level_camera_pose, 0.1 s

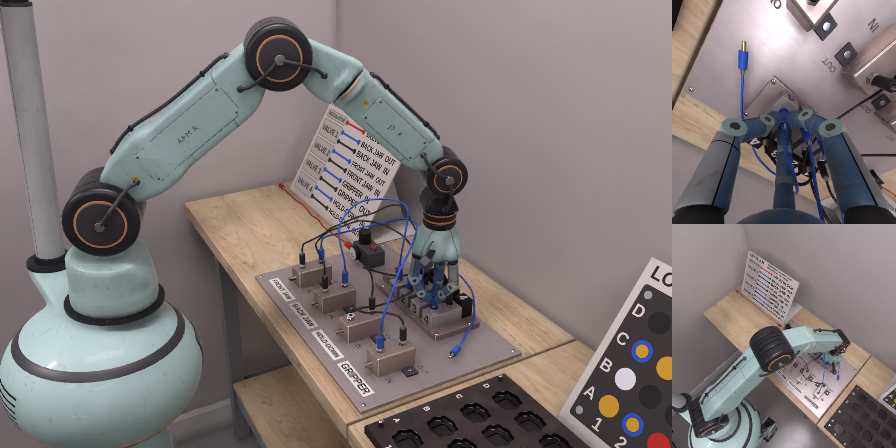R 176 675 1072, 0 100 0, -62 -1 78, 6, tips 0 -11 146, 10 6 147, -9 6 146. Camera 755, -1 44 90, 100 2 0
R544669518500600500438499578006t500500500i500500500m500500500

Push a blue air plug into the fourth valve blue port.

R544670518499600500438500578026t500525484i469481474m530482475
